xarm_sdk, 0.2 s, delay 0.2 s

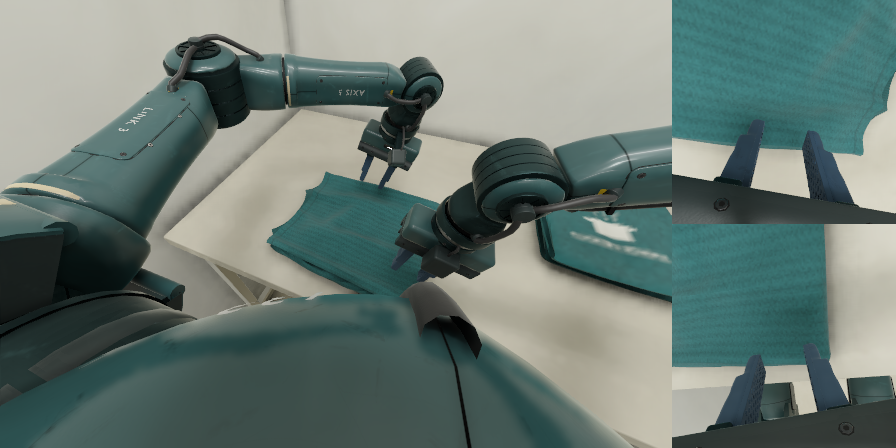R 306 -33 90, 1 20 -98, -5 -98 -20, 36. L 510 83 86, 1 22 -98, 3 98 22, 36. Base. Head 20 52. Camera 100 26 433, 58 21 -79, 34 -94 0
right.set_servo_cartesian([306.2, -32.6, 89.9, -168.5, 0.1, -2.7])
right.set_gripper_position(280)
left.set_servo_cartesian([510.2, 83.0, 86.5, 167.5, 0.3, 178.0])
left.set_gripper_position(281)
base.move(0.0, 0.0, 0.0)
head.move(20.0, 52.0)

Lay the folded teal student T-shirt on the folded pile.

right.set_servo_cartesian([305.1, -2.4, 89.7, -168.6, 0.1, -1.8])
left.set_servo_cartesian([510.4, 82.8, 86.2, 167.5, 0.3, 178.0])
base.move(0.8, -23.1, -1.0)
head.move(19.9, 51.9)
